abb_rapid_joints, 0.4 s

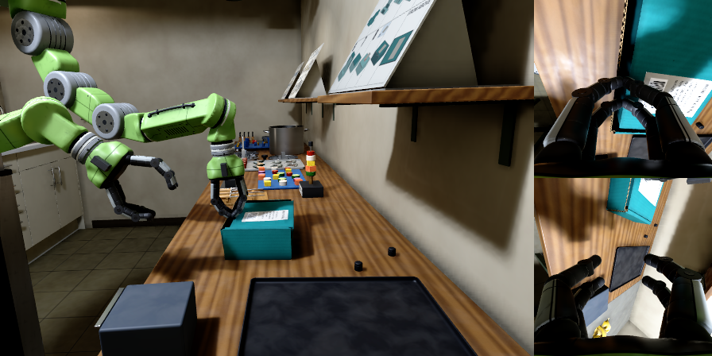R joints -20 -31 68 66 21 -63 2, 587 -2 178, 70 31 -64, 51 41 76, 59, tips 18 -38 147, 18 37 146, -18 37 146, -18 -37 146. L joints 2 26 21 52 38 -117 -119, 631 219 86, 8 3 -100, 91 41 8, 0, tips 18 5 147, 18 -6 146, -18 -6 146, -18 5 146. Torso joints 793. Base. Camera 1039 -555 361, -36 91 -21, 93 36 -3
T_ROB_R: MoveAbsJ [-19.5,-30.7,68.0,66.4,21.4,-62.9,1.6], vmax, fine, tool0;
T_ROB_R: g_MoveTo 59.0;
T_ROB_R: Set_thumb [18.5,-37.5,146.5];
T_ROB_R: Set_index [18.4,37.4,146.1];
T_ROB_R: Set_middle [-18.4,37.4,146.2];
T_ROB_R: Set_ring [-18.4,-37.4,145.9];
T_ROB_L: MoveAbsJ [1.5,26.5,20.9,52.4,37.5,-116.8,-118.6], vmax, fine, tool0;
T_ROB_L: g_MoveTo 0.0;
T_ROB_L: Set_thumb [18.0,5.1,146.8];
T_ROB_L: Set_index [18.4,-6.2,146.3];
T_ROB_L: Set_middle [-18.4,-6.1,146.0];
T_ROB_L: Set_ring [-18.4,4.6,146.4];
Set_torso [793.4];
Set_base [0.0,0.0,0.0];

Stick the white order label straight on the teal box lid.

T_ROB_R: MoveAbsJ [-19.5,-30.5,67.9,66.3,21.4,-62.8,1.6], vmax, fine, tool0;
T_ROB_R: g_MoveTo 59.5;
T_ROB_R: Set_thumb [18.5,-37.8,146.5];
T_ROB_R: Set_index [18.4,37.8,146.1];
T_ROB_R: Set_middle [-18.4,37.7,146.2];
T_ROB_R: Set_ring [-18.4,-37.7,145.9];
T_ROB_L: MoveAbsJ [-0.2,16.1,26.8,59.8,40.8,-122.6,-113.7], vmax, fine, tool0;
T_ROB_L: Set_thumb [18.1,-2.2,143.6];
T_ROB_L: Set_index [18.4,5.0,141.4];
T_ROB_L: Set_middle [-18.4,3.1,141.5];
T_ROB_L: Set_ring [-18.4,-5.5,142.1];
Set_base [0.1,-0.2,0.0];
